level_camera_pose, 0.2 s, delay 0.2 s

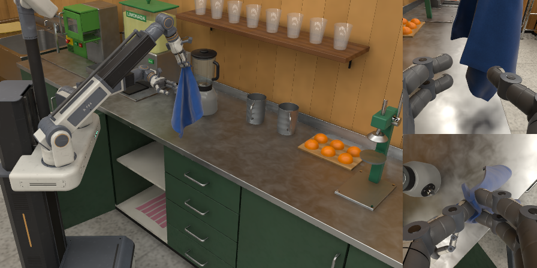R -69 734 2011, 37 89 27, -3 30 -95, 0, tips 0 -3 145, 12 12 147, -12 12 146. L -150 947 2154, 68 17 -72, -73 0 -68, 35, tips 0 26 145, 12 -25 147, -12 -25 147. Camera 2073, 0 49 87, 100 -1 0
R483684753537589527497530405000t500500500i500500500m500500500 L462737788568517428427500432035t500500500i500500500m500500500

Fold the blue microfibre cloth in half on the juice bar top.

Rt500520488i500482491m500483492 Lm500499500
